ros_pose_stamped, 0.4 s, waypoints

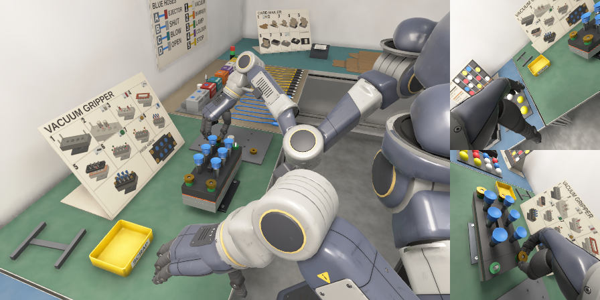R 527 -105 935, 1 0 -100, 67 75 1, 16, tips 12 31 124, 21 63 125, 7 61 125, -10 42 57, -22 41 51. L 334 357 1000, 0 0 -100, -100 0 0, 96, tips 15 12 123, 21 -106 124, 4 -106 125, -13 -107 122, -28 -104 102. Base. Camera 210 572 1411, 32 -75 -57, -92 -40 0
right_pose: {position: {x: 0.5270, y: -0.1052, z: 0.9347}, orientation: {x: 0.356, y: 0.934, z: 0.002, w: 0.002}}
right_gripper: {position: 0.0162}
right_thumb: {thumb_x: 0.0121, thumb_y: 0.0309, thumb_z: 0.1235}
right_index: {index_x: 0.0208, index_y: 0.0629, index_z: 0.1251}
right_middle: {middle_x: 0.0069, middle_y: 0.0613, middle_z: 0.1250}
right_ring: {ring_x: -0.0096, ring_y: 0.0419, ring_z: 0.0566}
right_little: {little_x: -0.0217, little_y: 0.0415, little_z: 0.0512}
left_pose: {position: {x: 0.3341, y: 0.3569, z: 0.9997}, orientation: {x: 0.707, y: -0.707, z: 0.001, w: 0.001}}
left_gripper: {position: 0.0960}
left_thumb: {thumb_x: 0.0150, thumb_y: 0.0120, thumb_z: 0.1231}
left_index: {index_x: 0.0211, index_y: -0.1056, index_z: 0.1242}
left_middle: {middle_x: 0.0040, middle_y: -0.1062, middle_z: 0.1253}
left_ring: {ring_x: -0.0126, ring_y: -0.1069, ring_z: 0.1215}
left_little: {little_x: -0.0282, little_y: -0.1044, little_z: 0.1022}
base: {forward: 0.0000, left: 0.0000, turn_left: 0.000}

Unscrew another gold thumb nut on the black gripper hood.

right_pose: {position: {x: 0.5272, y: -0.1042, z: 0.9350}, orientation: {x: 0.359, y: 0.933, z: 0.002, w: 0.000}}
right_gripper: {position: 0.0185}
right_thumb: {thumb_x: 0.0130, thumb_y: 0.0284, thumb_z: 0.1239}
right_index: {index_x: 0.0235, index_y: 0.0643, index_z: 0.1251}
right_middle: {middle_x: 0.0085, middle_y: 0.0633, middle_z: 0.1250}
right_ring: {ring_x: -0.0095, ring_y: 0.0413, ring_z: 0.0567}
right_little: {little_x: -0.0214, little_y: 0.0415, little_z: 0.0511}
left_pose: {position: {x: 0.3352, y: 0.3566, z: 0.9994}, orientation: {x: 0.707, y: -0.707, z: 0.000, w: 0.002}}
base: {forward: -0.0001, left: -0.0002, turn_left: 0.000}
